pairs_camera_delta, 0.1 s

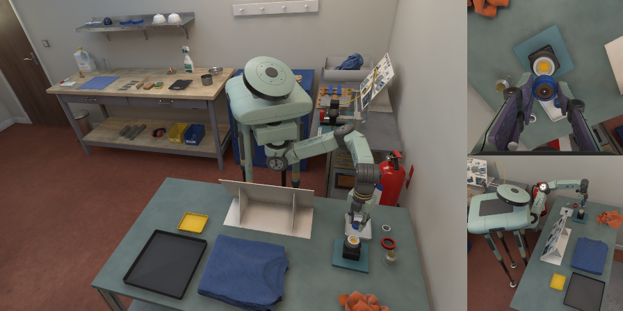R 475 258 1136, 11 81 58, -69 -36 63, 32. Base. Camera 1977, -11 -80 -59

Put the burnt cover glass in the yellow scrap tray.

position x=-1 y=-6 z=-2 rotation rx=+0.5 ry=+0.0 rz=+0.0 grip=-13
